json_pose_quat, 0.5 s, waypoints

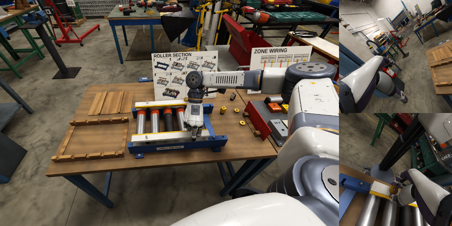R 411 -312 136, 0 0 -100, -84 54 0, 22, tips 15 29 124, 24 67 125, 6 66 125, -10 41 58, -21 41 52. L 440 395 485, 42 0 -91, -91 0 -42, 96, tips 15 12 123, 21 -106 124, 4 -106 125, -13 -107 122, -28 -104 102. Base. Camera 121 -37 658, 61 -31 -72, -45 -89 0
{"right": {"position": [0.411, -0.312, 0.136], "rotation": [0.002, 0.479, -0.878, 0.001], "gripper": 0.022, "thumb": [0.015, 0.029, 0.124], "index": [0.024, 0.067, 0.125], "middle": [0.006, 0.066, 0.125], "ring": [-0.010, 0.041, 0.058], "little": [-0.021, 0.041, 0.052]}, "left": {"position": [0.440, 0.395, 0.485], "rotation": [0.153, -0.690, 0.691, -0.154], "gripper": 0.096, "thumb": [0.015, 0.012, 0.123], "index": [0.021, -0.106, 0.124], "middle": [0.004, -0.106, 0.125], "ring": [-0.013, -0.107, 0.122], "little": [-0.028, -0.104, 0.102]}, "base": [0.000, 0.000, 0.000]}

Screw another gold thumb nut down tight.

{"right": {"position": [0.411, -0.313, 0.136], "rotation": [-0.003, -0.026, -1.000, 0.000], "gripper": 0.008, "thumb": [0.016, 0.045, 0.119], "index": [0.023, 0.057, 0.123], "middle": [0.006, 0.059, 0.123], "ring": [-0.011, 0.042, 0.057], "little": [-0.022, 0.042, 0.051]}, "left": {"position": [0.441, 0.395, 0.484]}}
